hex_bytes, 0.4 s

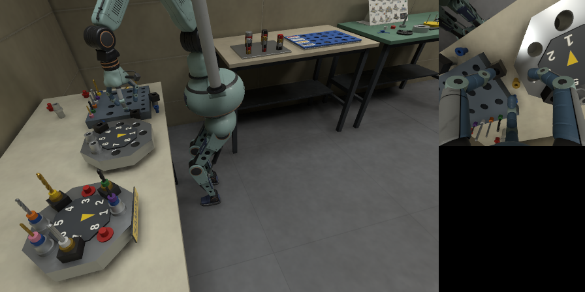R -400 443 835, 3 100 5, -67 5 -74, 64, tips 0 -40 146, 34 20 147, -35 20 147. Base. Camera 1437, -3 63 77, 100 5 0

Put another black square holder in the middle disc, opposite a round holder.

5D53F58A086C7F79178D6800800800800800800800800800800800800
